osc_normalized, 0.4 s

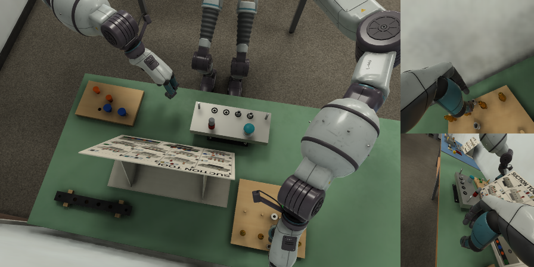R 576 -148 899, 0 0 -100, 53 85 0, 32, tips 21 32 153, 34 84 155, 9 85 154. L 1035 287 877, 0 0 -100, -99 -11 0, 11, tips 22 -36 153, 23 -80 155, 8 -54 93. Base. Camera 1052 104 1772, -35 -10 -93, -19 98 -3

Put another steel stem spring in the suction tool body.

[0.000, 0.000, 0.000, 0.000, 0.000, 0.000, 0.46, 0.000, 0.000, 0.000, 0.000, 0.000, 0.000, 0.000, 0.000, 0.000, 0.000, -0.003, -0.118, 0.000, 0.000, 0.000, 0.82, 0.000, 0.000, 0.000, 0.000, 0.000, 0.000, 0.000, 0.000, 0.000, 0.000, 0.000, 0.000]
